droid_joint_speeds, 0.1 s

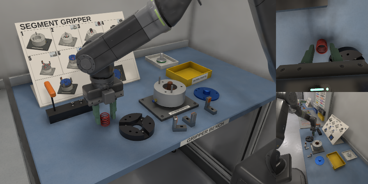R joints -46 47 77 0 55 47, 491 351 28, 0 0 -100, -1 -100 0, 42. Torso joints 438. Base. Camera -38 579 459, 72 -48 -51, -55 -84 1

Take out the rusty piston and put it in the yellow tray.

[0.00, -0.04, -0.02, 0.00, 0.05, 0.00, 0.62, 0.000, 0.000, 0.000, 0.00]
